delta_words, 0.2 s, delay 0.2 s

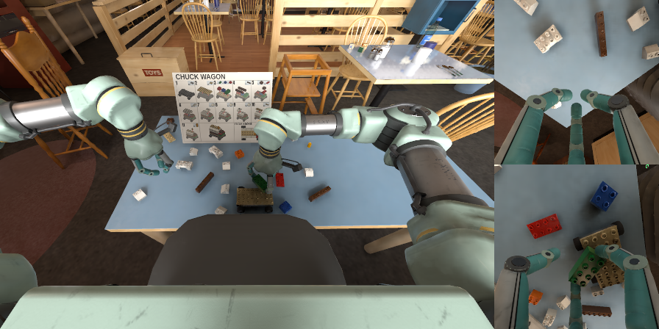R 64 497 322, 0 100 1, -79 1 -61, 64, tips 0 -37 147, 37 19 147, -36 19 147. L -279 427 319, 0 100 0, 97 0 -23, 16, tips 0 16 146, 14 -8 146, -13 -8 147. Base. Head 0 52. Camera 1288, 0 79 62, 100 0 0

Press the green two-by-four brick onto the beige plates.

R right 15 down 1 near 24 cw 20 close 15t500500500i463495488m536494488 L right 0 open 1t500500500i500500500m500500500 B500500500 E501500
